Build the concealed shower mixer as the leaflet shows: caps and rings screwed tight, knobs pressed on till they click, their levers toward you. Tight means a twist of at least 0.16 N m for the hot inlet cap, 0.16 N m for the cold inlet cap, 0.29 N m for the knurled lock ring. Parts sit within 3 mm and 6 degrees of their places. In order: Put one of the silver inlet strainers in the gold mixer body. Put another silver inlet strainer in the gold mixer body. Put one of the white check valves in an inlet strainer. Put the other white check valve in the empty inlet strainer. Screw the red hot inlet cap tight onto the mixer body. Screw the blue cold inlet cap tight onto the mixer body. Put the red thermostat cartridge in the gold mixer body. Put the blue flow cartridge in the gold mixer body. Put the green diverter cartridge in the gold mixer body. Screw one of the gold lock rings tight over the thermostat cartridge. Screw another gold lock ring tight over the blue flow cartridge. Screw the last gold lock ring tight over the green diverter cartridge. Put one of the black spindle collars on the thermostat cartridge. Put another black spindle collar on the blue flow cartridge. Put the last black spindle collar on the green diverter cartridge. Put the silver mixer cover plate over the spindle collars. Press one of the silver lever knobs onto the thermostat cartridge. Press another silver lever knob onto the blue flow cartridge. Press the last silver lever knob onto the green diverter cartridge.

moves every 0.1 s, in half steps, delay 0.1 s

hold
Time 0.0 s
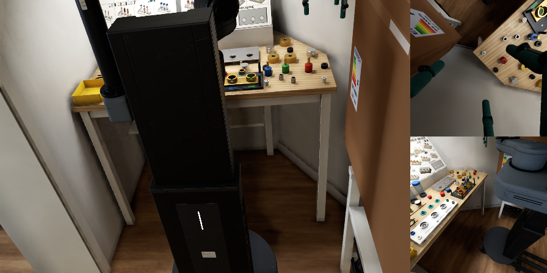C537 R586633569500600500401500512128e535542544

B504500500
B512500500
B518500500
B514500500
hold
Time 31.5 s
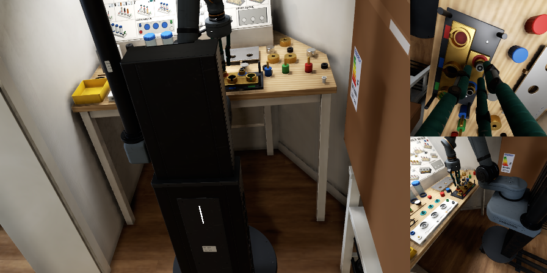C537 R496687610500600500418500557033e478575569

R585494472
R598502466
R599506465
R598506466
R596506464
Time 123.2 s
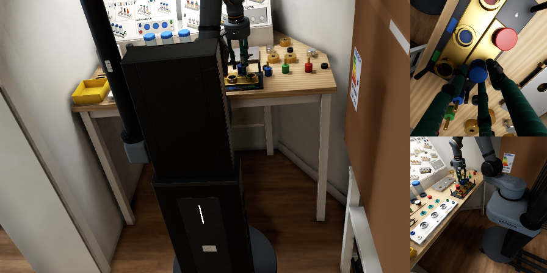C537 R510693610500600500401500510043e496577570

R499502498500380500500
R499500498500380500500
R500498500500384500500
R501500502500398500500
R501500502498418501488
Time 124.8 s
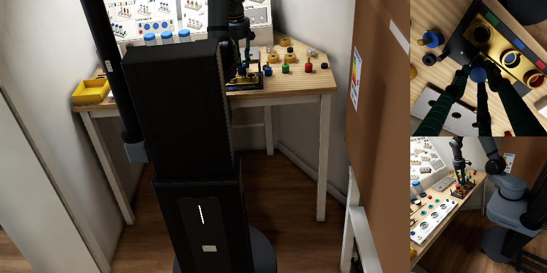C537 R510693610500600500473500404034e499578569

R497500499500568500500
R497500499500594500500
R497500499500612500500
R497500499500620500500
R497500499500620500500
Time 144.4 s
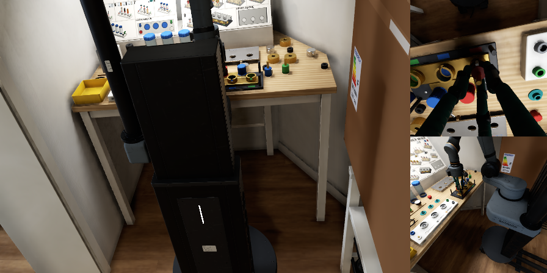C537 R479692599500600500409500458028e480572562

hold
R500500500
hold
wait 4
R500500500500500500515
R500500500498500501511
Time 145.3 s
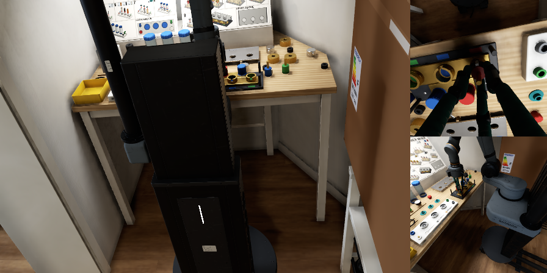C537 R479692599500600500409500458030e480572562

hold
R500500500500500500500
hold
R500492500
R500482500
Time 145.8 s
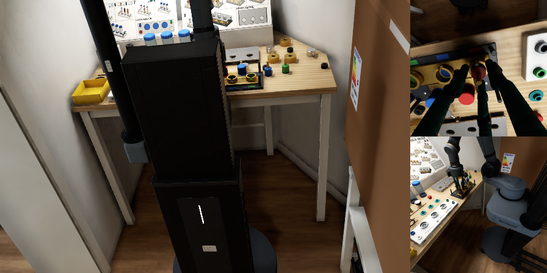C537 R479692599500600500409500458039e480572562

R499464498
R501446497
R512440499500496500500
R527446504500490500506
R552464509500480500500
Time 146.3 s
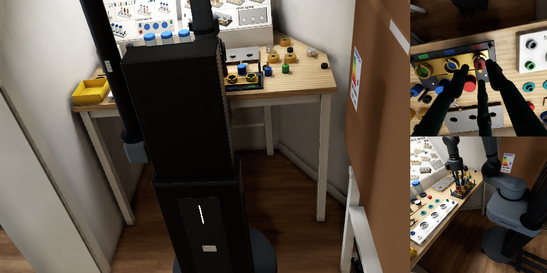C537 R482679599500600501411500455041e482569551

R574484513497470499500
R590496517497464499500
R597498520500462500500
R600498517502462499500
R604498515502462499500
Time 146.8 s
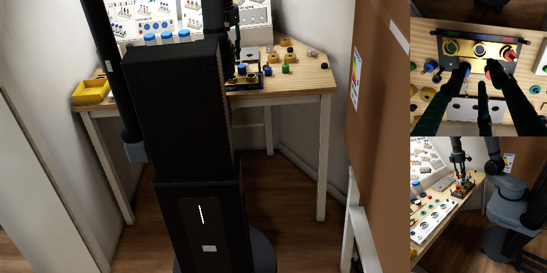C537 R505676604499600500430499429045e495571555

R605498517502462499500
R603498518501462497500
R594502515501464497500
R585510513502468499500
R563524508502476499500
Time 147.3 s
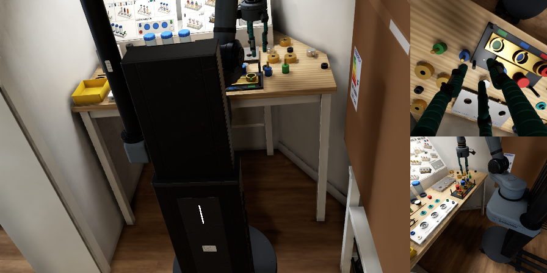C537 R531677608499600500458499409045e510577560

R539538505502486499500
R517536503
R504528502501498497500
R498516501
hold
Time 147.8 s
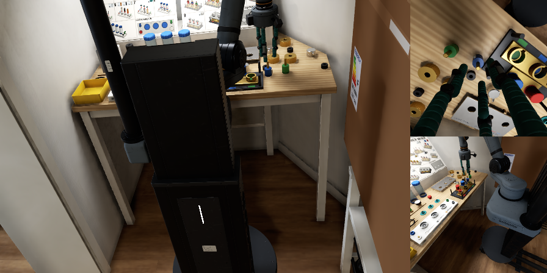C537 R537685609500600500464500407045e514580564

hold
hold
R500510500
R502522499
R503536501
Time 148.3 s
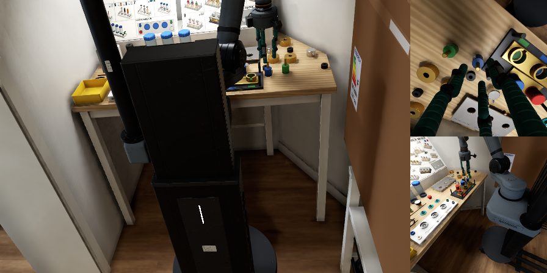C537 R537687609500600500464500407045e514581565

R501544502
R501544502
R500538500
R500524500
R500512500
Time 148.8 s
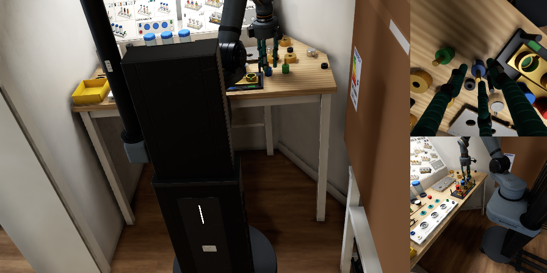C537 R537697609500600500464500407045e517585569

R500506500
hold
hold
R500498500500500500479
R500500500
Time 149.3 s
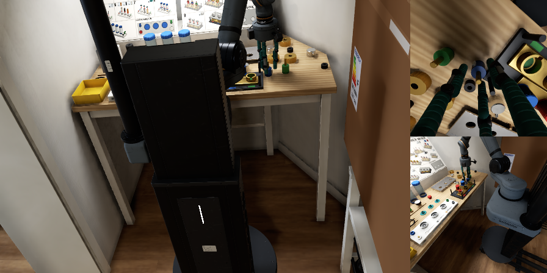C537 R537698609500600500464500407042e517585570

R500502500
hold
hold
hold
hold
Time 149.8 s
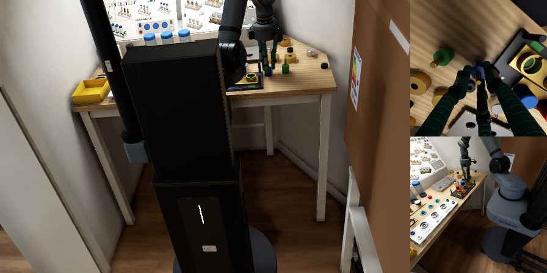C537 R537698609500600500464500407028e517585570

R500500500501500502495
hold
R500500500500500500500
hold
hold
hold
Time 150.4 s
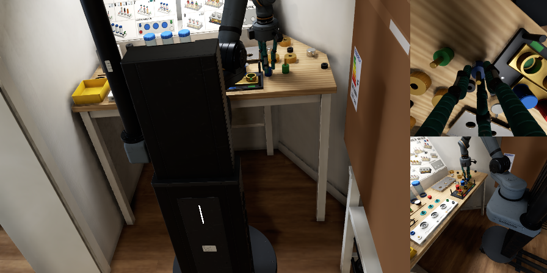C537 R537698609500600500464500407028e517585570

R500488500
R500474500
R498452501
R496436501500502500500
R486434497500512500500
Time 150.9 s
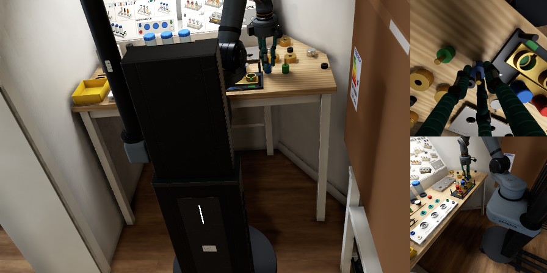C537 R537691609500600501464501407028e515581565

R471444488498526501500
R443464480498548501500
R418484470498568501500
R401494467498582501500
R397496468498588501500
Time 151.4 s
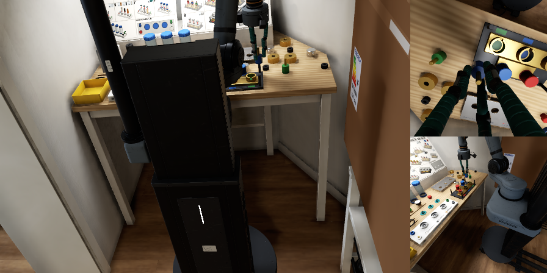C537 R523680604500600501429501430028e502573557

R398500469498586501500
R406506474498578501500
R432518480498558501500
R459526489498538501500
R482526495499518503500
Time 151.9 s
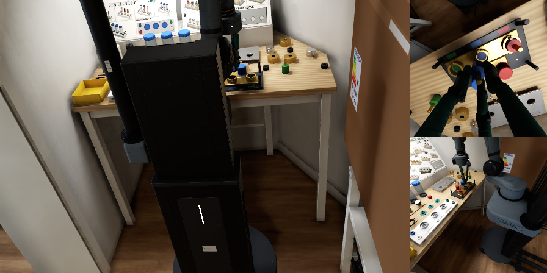C537 R500682597501600500401501489028e489570554

R496520498
R501510497
R502502499500500500500
R500500500
hold
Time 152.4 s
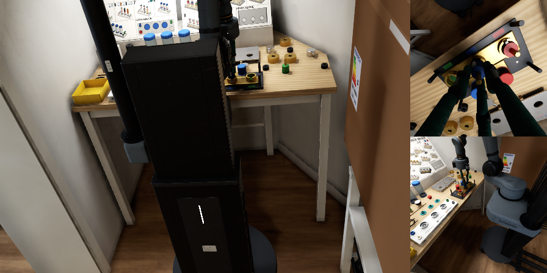C537 R498686596500600500400500494028e489571555

hold
R501504502500506500500
R501508502500510500500
R501508502500508500500
R501508502
R500508500
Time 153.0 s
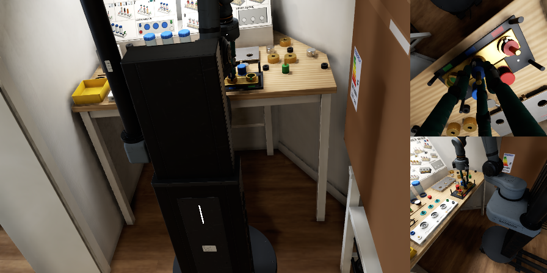C537 R499688597500600500400500500028e489571557

R500510500
R500510500
R500510500
R500510500
R502510499
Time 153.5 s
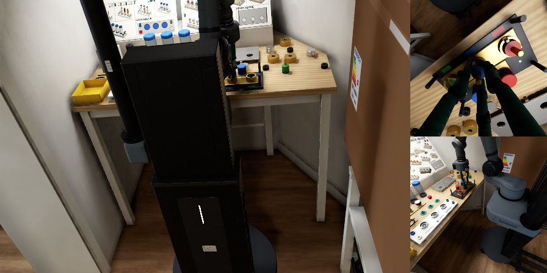C537 R499691597500600500400500500028e490572560

R503510501
R501510502
hold
R500500500
hold
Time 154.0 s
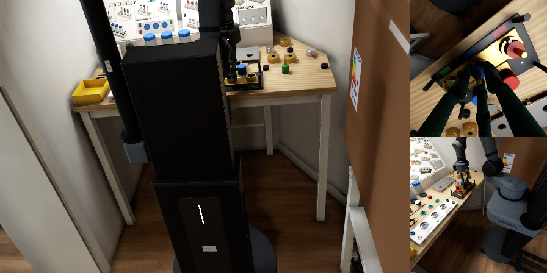C537 R499692597500600500400500500028e490572561

hold
hold
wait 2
R500500500500500500515
R500500500500500500511
hold
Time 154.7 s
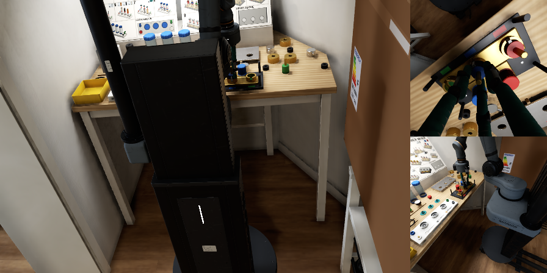C537 R499692597500600500400500500033e490572561

hold
R500498500
R500486500
R501472502
R504452502500498500500
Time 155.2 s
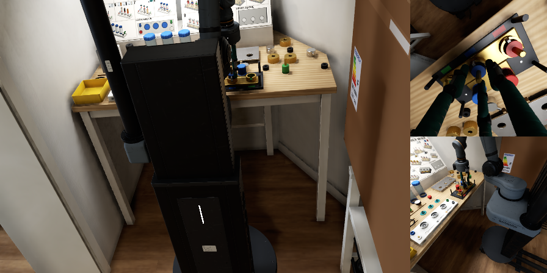C537 R499688597500600500400500499039e490571558

R511440502500496500506
R533448507500488500500
R561466512500478500500
R588484521498468501500
R605496524497462499500
